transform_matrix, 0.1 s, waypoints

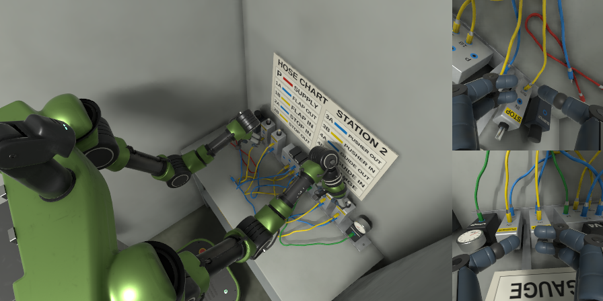R 684 -187 216, 9 0 -100, 0 100 0, 18, tips 0 -18 130, 12 16 131, -12 17 131. L 613 231 148, 31 -9 -95, -54 80 -26, 24, tips 0 21 129, 12 -20 130, -12 -20 131. Base. Camera 212 -380 1277, 22 48 -85, 83 -54 -10
right matrix: -0.996 -0.001 0.086 0.684 -0.001 1.000 0.000 -0.187 -0.086 -0.001 -0.996 0.216; gripper: 0.018; thumb: 0.000 -0.018 0.130; index: 0.012 0.016 0.131; middle: -0.012 0.017 0.131
left matrix: -0.780 -0.542 0.313 0.613 -0.594 0.799 -0.095 0.231 -0.198 -0.260 -0.945 0.148; gripper: 0.024; thumb: 0.000 0.021 0.129; index: 0.012 -0.020 0.130; middle: -0.012 -0.020 0.131
base: 0.000 0.000 0.000

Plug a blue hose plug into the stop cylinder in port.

right matrix: -0.997 0.000 0.081 0.685 0.000 1.000 -0.001 -0.187 -0.081 -0.001 -0.997 0.216; thumb: 0.000 -0.019 0.130; index: 0.012 0.017 0.131; middle: -0.012 0.016 0.130
left matrix: -0.587 -0.735 0.341 0.607 -0.790 0.612 -0.040 0.294 -0.179 -0.293 -0.939 0.128; gripper: 0.023; middle: -0.012 -0.018 0.130
base: 0.000 0.000 0.001
